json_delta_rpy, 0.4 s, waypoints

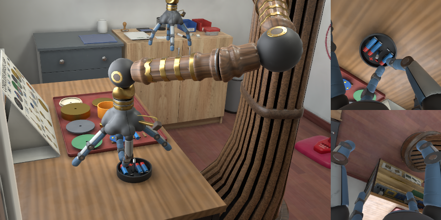R 297 -499 160, 0 0 -100, 0 100 0, 195, tips 0 -110 179, 109 0 179, 0 109 179, -109 0 179. L 538 530 58, 0 0 -100, -28 96 0, 12, tips 0 15 179, 146 0 157, 0 -18 179, -146 0 158. Base. Camera 520 1506 681, -10 -90 -42, -100 9 4

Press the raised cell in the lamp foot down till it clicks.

{"right": {"position": {"x": 0.0, "y": 0.1, "z": 0.1}, "rotation": {"roll": 0.0, "pitch": 0.1, "yaw": 0.0}, "thumb": {"thumb_x": 0.0, "thumb_y": 0.1, "thumb_z": 0.0}, "index": {"index_x": -0.1, "index_y": 0.0, "index_z": 0.0}, "middle": {"middle_x": 0.0, "middle_y": -0.1, "middle_z": 0.0}, "ring": {"ring_x": 0.1, "ring_y": 0.0, "ring_z": 0.0}}, "left": {"grip": 0.00, "thumb": {"thumb_x": 0.0, "thumb_y": -8.2, "thumb_z": 0.1}, "index": {"index_x": 0.1, "index_y": 0.0, "index_z": -0.1}, "middle": {"middle_x": 0.0, "middle_y": 9.5, "middle_z": -0.8}, "ring": {"ring_x": 0.6, "ring_y": 0.0, "ring_z": 0.4}}, "base": {"forward": 0.1, "left": 0.0, "turn_left": 0.0}}
